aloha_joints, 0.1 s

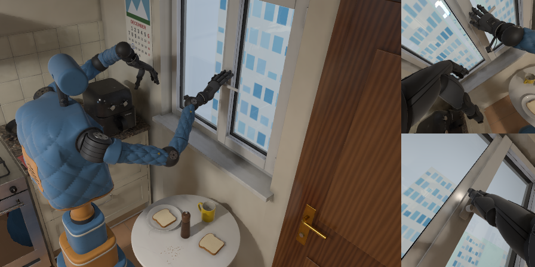R joints 63 21 -37 78 -12 -38 53, 767 -203 1428, 89 2 -46, 46 -2 89, 28, tips 58 103 74, 33 143 96, 6 153 102, -22 144 97. L joints 109 8 -62 94 72 -116 77, 432 -6 1479, 0 0 -100, -100 0 0, 96, tips 17 13 122, 29 -106 123, 6 -107 125, -18 -107 121. Torso joints 565. Camera -415 -1329 2221, 57 61 -55, 75 -66 5
[1.905, 0.144, -1.077, 1.647, 1.252, -2.018, 1.351, 1.00, 0.017, 0.013, 0.122, 0.029, -0.106, 0.123, 0.006, -0.107, 0.125, -0.018, -0.107, 0.121, 1.107, 0.360, -0.643, 1.360, -0.218, -0.658, 0.917, 0.30, 0.058, 0.103, 0.074, 0.033, 0.143, 0.096, 0.006, 0.153, 0.102, -0.022, 0.144, 0.097, 0.565]

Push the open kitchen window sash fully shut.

[1.905, 0.144, -1.077, 1.647, 1.252, -2.018, 1.351, 1.00, 0.017, 0.013, 0.122, 0.029, -0.106, 0.124, 0.006, -0.107, 0.125, -0.018, -0.107, 0.121, 1.110, 0.360, -0.643, 1.354, -0.215, -0.655, 0.916, 0.29, 0.058, 0.103, 0.074, 0.033, 0.143, 0.096, 0.006, 0.151, 0.103, -0.022, 0.144, 0.097, 0.565]
